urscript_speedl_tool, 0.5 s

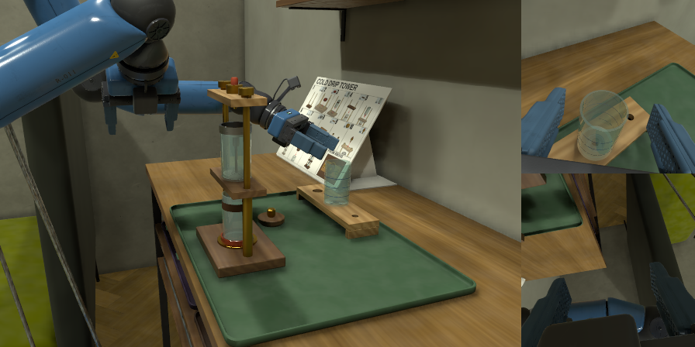R -194 124 709, -24 72 65, -94 0 -35, 80. L 141 217 928, 82 42 -39, -43 0 -90, 80. Base. Camera 378, 0 29 96, 100 0 0

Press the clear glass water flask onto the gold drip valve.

speedl(in_tool([0.000, 0.000, 0.000, 0.00, 0.00, 0.00]), a=5) # right
rq_move(39) # right
speedl(in_tool([-0.037, -0.002, 0.055, 0.00, 0.00, 0.00]), a=5) # left
rq_move(38) # left
set_base([0.000, 0.000, 0.000])
